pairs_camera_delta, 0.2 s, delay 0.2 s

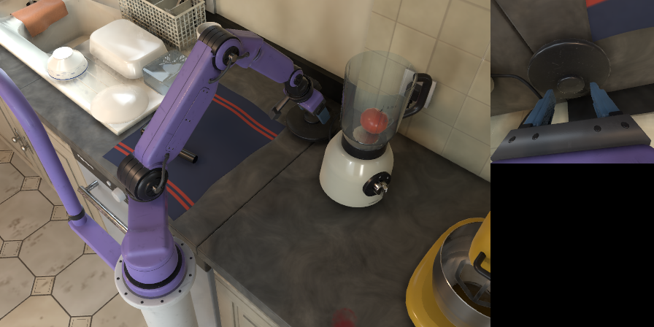R 188 -143 1324, 39 30 87, -67 -55 49, 67. Camera 971, -2 -65 -76

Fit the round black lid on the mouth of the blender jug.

position x=+0 y=+6 z=+7 grip=-40
